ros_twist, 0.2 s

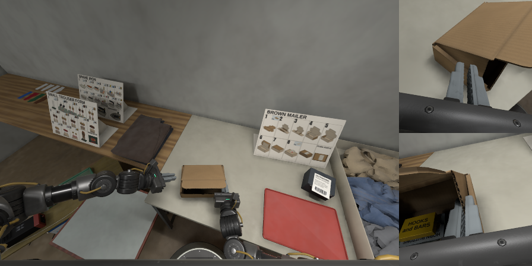R 449 -122 885, 96 0 -27, -1 -100 -4, 3. L 454 129 943, 39 -69 -61, -87 -50 0, 7. Base. Head 0 48. Camera 129 1 1620, 67 0 -74, 0 -100 0

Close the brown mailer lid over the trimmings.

right_twist: {linear: {x: 0.002, y: -0.001, z: 0.002}, angular: {x: -0.01, y: 0.01, z: 0.00}}
right_gripper: {position: 0.004}
left_twist: {linear: {x: 0.108, y: -0.100, z: 0.021}, angular: {x: 0.36, y: 0.37, z: -1.16}}
left_gripper: {position: 0.004}
cmd_vel: {linear: {x: 0.000, y: 0.000}, angular: {z: 0.00}}
head: {pan: 0.00, tilt: 0.00}
